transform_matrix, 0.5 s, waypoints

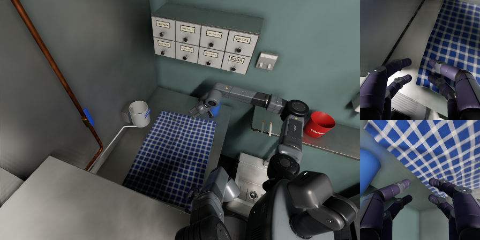R 559 -627 105, 41 -24 -88, 50 87 0, 42, tips 22 -31 176, 22 30 176, -22 30 176, -22 -30 176. L 395 -40 62, 53 22 -82, 38 -93 -1, 40, tips 22 30 176, 22 -29 176, -22 -30 175, -22 30 176. Camera 364 235 1078, 22 -60 -77, -93 -36 1
right matrix: -0.761 0.500 0.413 0.559 0.438 0.866 -0.241 -0.627 -0.479 -0.002 -0.878 0.105; gripper: 0.042; thumb: 0.022 -0.031 0.176; index: 0.022 0.030 0.176; middle: -0.022 0.030 0.176; ring: -0.022 -0.030 0.176
left matrix: 0.758 0.379 0.530 0.395 0.307 -0.925 0.223 -0.040 0.575 -0.006 -0.818 0.062; gripper: 0.040; thumb: 0.022 0.030 0.176; index: 0.022 -0.029 0.176; middle: -0.022 -0.030 0.175; ring: -0.022 0.030 0.176

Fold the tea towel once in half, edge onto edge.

right matrix: -0.765 0.500 0.407 0.459 0.441 0.866 -0.234 -0.646 -0.469 0.000 -0.883 0.065; middle: -0.022 0.031 0.176
left matrix: 0.792 0.372 0.484 0.404 0.321 -0.928 0.188 -0.071 0.519 0.006 -0.855 0.058; gripper: 0.041; index: 0.022 -0.030 0.176; ring: -0.022 0.030 0.175
